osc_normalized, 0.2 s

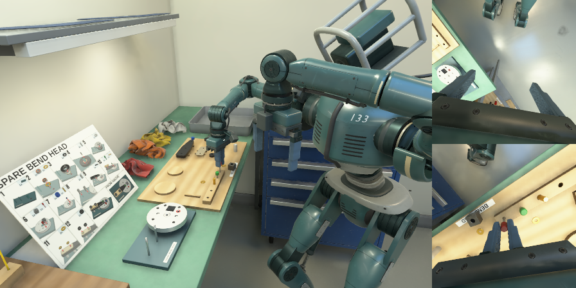R 302 -390 73, 0 1 -100, 91 41 1, 15. L 414 47 327, 0 0 -100, 0 100 0, 110. Base. Camera 853 519 662, -46 -78 -43, -85 52 -4

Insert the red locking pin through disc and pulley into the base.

[0.000, 0.000, 0.000, 0.000, 0.000, 0.000, 1.00, 0.000, 0.000, 0.000, 0.000, 0.000, 0.000, -1.00, 0.000, 0.000, 0.000]
